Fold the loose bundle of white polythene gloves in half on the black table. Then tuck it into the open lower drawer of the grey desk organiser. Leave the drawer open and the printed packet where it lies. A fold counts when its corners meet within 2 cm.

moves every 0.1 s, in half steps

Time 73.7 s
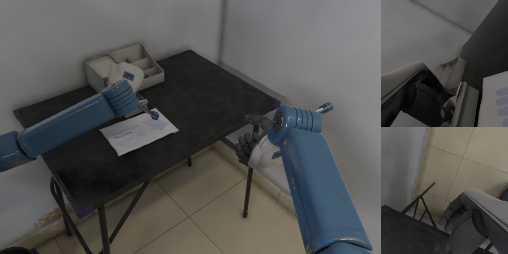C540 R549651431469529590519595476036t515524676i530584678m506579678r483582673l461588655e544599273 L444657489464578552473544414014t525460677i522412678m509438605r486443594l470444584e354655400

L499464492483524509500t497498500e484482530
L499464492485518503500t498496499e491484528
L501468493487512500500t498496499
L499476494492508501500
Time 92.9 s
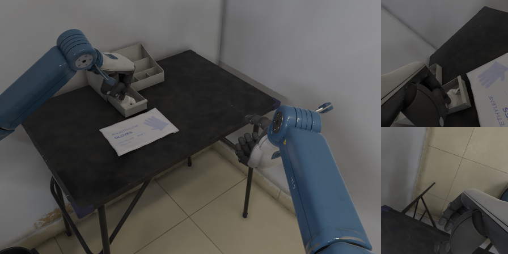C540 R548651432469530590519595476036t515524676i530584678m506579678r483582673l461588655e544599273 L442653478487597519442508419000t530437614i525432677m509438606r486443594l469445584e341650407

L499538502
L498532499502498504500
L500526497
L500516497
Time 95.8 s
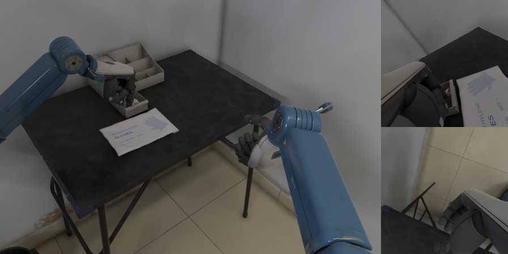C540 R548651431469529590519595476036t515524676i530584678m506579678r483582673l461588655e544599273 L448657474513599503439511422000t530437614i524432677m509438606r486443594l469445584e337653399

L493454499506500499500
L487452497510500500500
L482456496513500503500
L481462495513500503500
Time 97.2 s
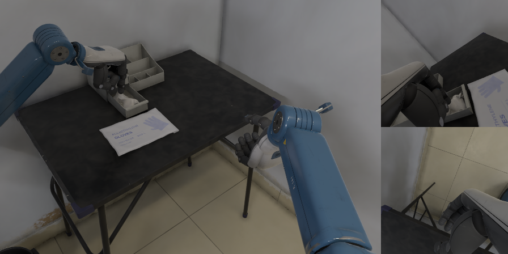C540 R548650431469529590519595476036t515524676i530584678m506579678r483582673l461588655e544599273 L443644475512598517438521424000t530437614i524432677m509438606r486443594l469445584e333651401

L508520499495498506500
L510526500494498508500
L512532501492498507500
L512536501492498507500
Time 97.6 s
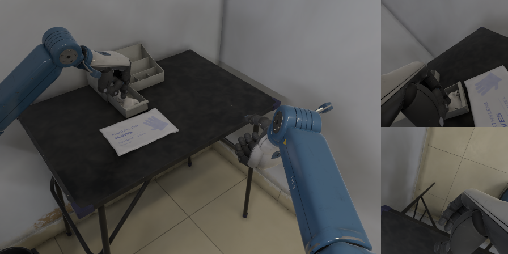C540 R548651432469530590519595476036t515524676i530584678m506579678r483582673l461588655e544599273 L445649475507599513439514422000t530437614i524432677m509438606r486443594l469445584e336651402

L508536499495498506500
L504534498
L501530496
L500524497
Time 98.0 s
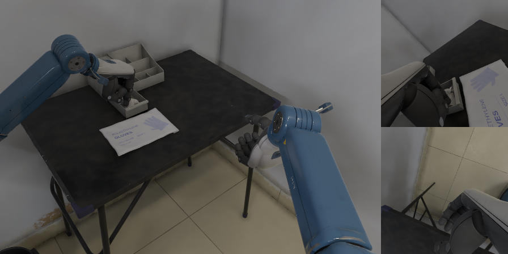C540 R548651432469530590519595476036t515524676i530584678m506579678r483582673l461588655e544599273 L446656475504599510439510422000t530437614i524432677m509438606r486443594l469445584e337652401

L500518497
L500512497
L502504497498500496500
L505498497497500495500
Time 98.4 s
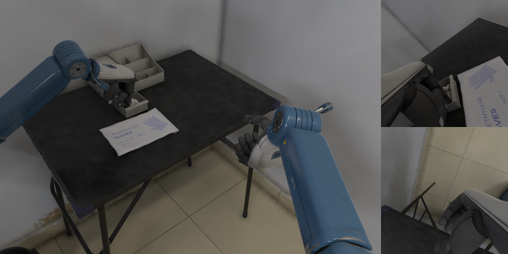C540 R548651431469529590519595476036t515524676i530584678m506579678r483582673l461588655e544599273 L446660475505599510439511422000t530437614i524432677m509438606r486443594l469445584e336653399

L507496498493500492500
L507498498495500491500
L507498498493502489500
L507498498495502491500
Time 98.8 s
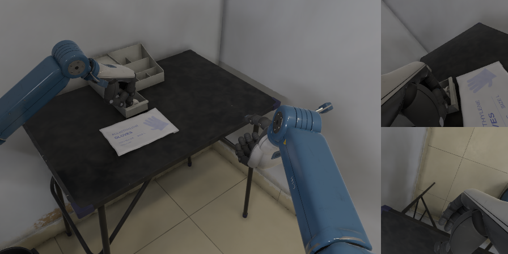C540 R548651431469529590519595476036t515524676i530584678m506579678r483582673l461588655e544599273 L448660475511599505439511421000t530437614i524432677m509438606r486443594l469445584e337653398

L507498498495500493500
hold
L502490497498500499500
L500482497
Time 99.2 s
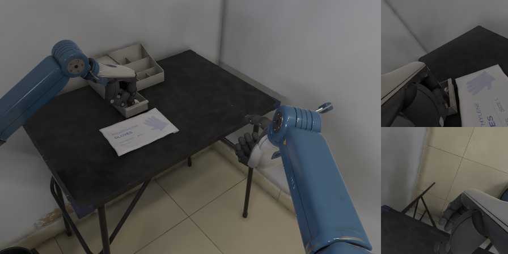C540 R548651431469529590519595476036t515524676i530584678m506579678r483582673l461588655e544599273 L449660474514599503439510421000t530437614i524432677m509438606r486443594l469445584e337654398

L498472499
L496464499
L494454498506500499500
L487450494510500497500
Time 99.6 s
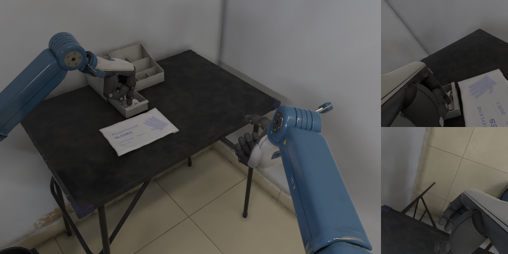C540 R548651432469529590519595476036t515524676i530584678m506579678r483582673l461588655e544599273 L448654475514599504439512421000t530437614i524432677m509438606r486443594l469445584e338653400

L476450491517500495500
L467454490522500495500
L469460488524500496500
L473468489520500498500
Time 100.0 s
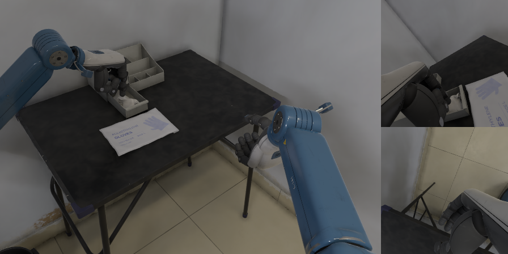C540 R548650431468529590519595476036t515524676i530584678m506579678r483582673l461588655e544599273 L443644474517597518440524424000t530437614i524432677m509438606r486443594l469445584e331652397

L481476492514500498500
L487484494510500497500
L492490494
hold
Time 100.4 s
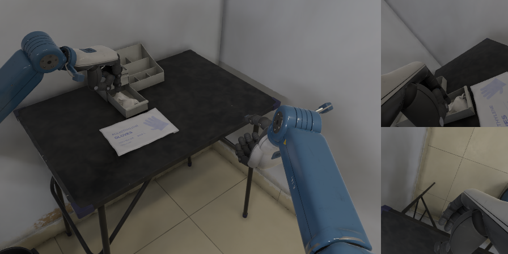C540 R548651431469529590519595476036t515524676i530584678m506579678r483582673l461588655e544599273 L440641473519595525441531426000t530437614i524432677m509438606r486443594l469445584e327653394

hold
hold
Rt506513501i500511501m500513500r500510499l500511500 L497490488507498498500
Rt506510500i500514500m500513499r500518500l500513500 L494482475514496496500
Rt505503500i500515500m500518500r500515500l500514500 L492474458522494492500
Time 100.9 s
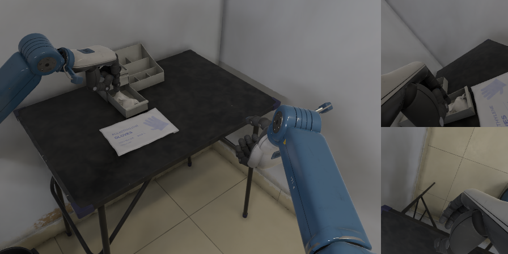C540 R548651432469530590519595476037t520533677i530594678m506589677r483591673l461597655e544599273 L439640471520594529442535426000t530437614i524432677m509438606r486443594l469445584e326654391

Rt502494500i500512500m500516501r500513500l500512500 L490468449526492490500
Rt501490500i500511500m500516501r500513500l500512500 L487466442530490488500
Rt500489500i500511500m500514500r500514500l500510500 L486464440533490488500
Rt500489500i500511500m500512500r500513500l500508500 L486468446530490488500e491522404
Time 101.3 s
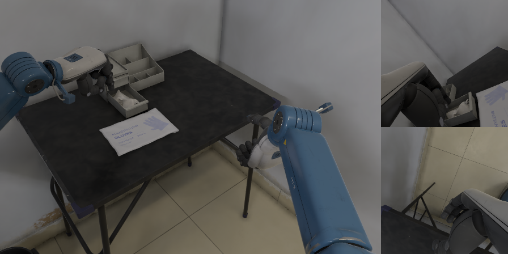C540 R548650431469529590519595476060t522526677i530607678m506607678r483607673l461611655e544599273 L438633463524586545449551431000t530437614i524432677m509438606r486443594l469445584e323658373

Rt500489500i500511500m500511500r500511500l501507500 L491476460522492492500e497514429
Rt500492500l500509500 L496488479511496496500
Ri500504500m500504500r500504500
hold
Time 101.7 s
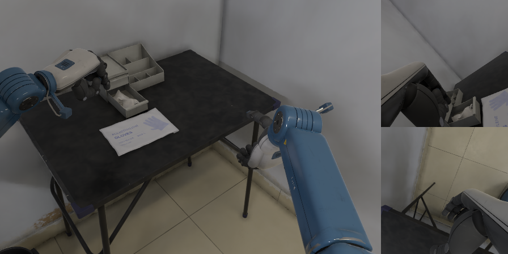C540 R549650431469529590519595476084t521514677i530619678m506619678r483620673l461622655e544599274 L436629457525578557454562436000t530437614i524432677m509438606r486443594l469445584e322660363

hold
hold
Lt500500503i500496501m500500501
Lt499502525i499476505m499499516r500502507l500501502
Lt496526554i499451506m498486544r499497537l501504520
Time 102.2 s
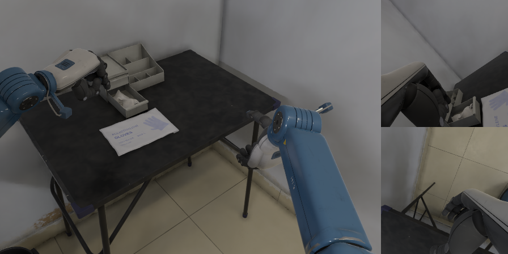C540 R548650431469529590519595476086t521513677i530620678m506620678r483621673l461624655e544599274 L436629458526578557454562436000t529437622i524428678m509438610r486444596l469445585e322660363

Lt493558557i502433501m497446565r497469568l498486555
Lt494571533i503449497m498419551r496421567l493440565
Lt497547508i504473496m499431523r498421537l491409536
Lt499522497i504481495m500468503r500450508l495432506
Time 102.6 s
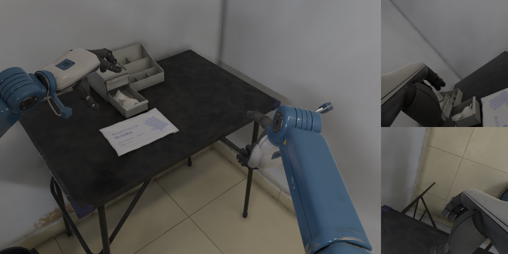C540 R548651431469529590519595476086t521513677i530620678m506620678r483621673l461624655e544599273 L436629458526578557454562436122t522507678i527365681m506362679r482375675l462388656e322660364

Lt499509497m500489499r500479498l498466491
Lt499506499m500496500r500487498l500490495
Lr500491499l500495497
hold
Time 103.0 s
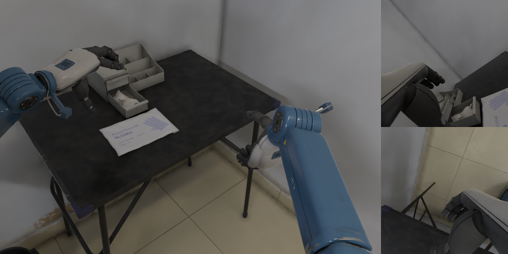C540 R548650431469529590519595476086t521513677i530620678m506620678r483621673l461624655e544599273 L436629458526578557454562436136t521516675i529357679m506351678r482351673l461358648e322660363

hold
hold
hold
hold
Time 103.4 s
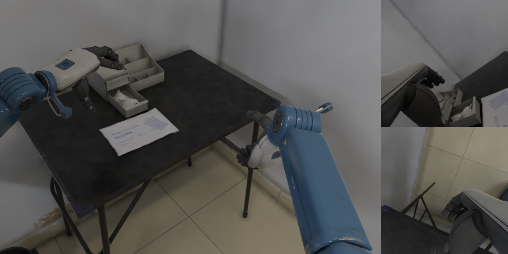C540 R548650431469529590519595476086t521513677i530620678m506620678r483621673l461624655e544599273 L436629458526578557454562436136t521516675i529357679m506351678r482350673l461356648e322660363

hold
hold
hold
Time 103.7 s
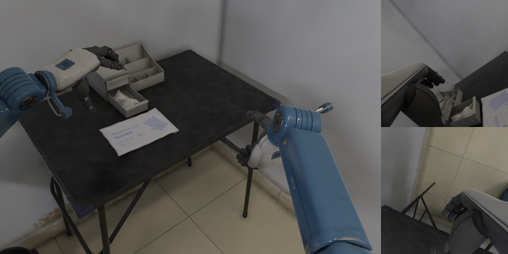C540 R548651431469529590519595476086t521513677i530620678m506620678r483621673l461624655e544599273 L436629458526578557454562436136t521516675i529357679m506351678r482350673l461356648e322660363

hold
hold
hold
hold
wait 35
done
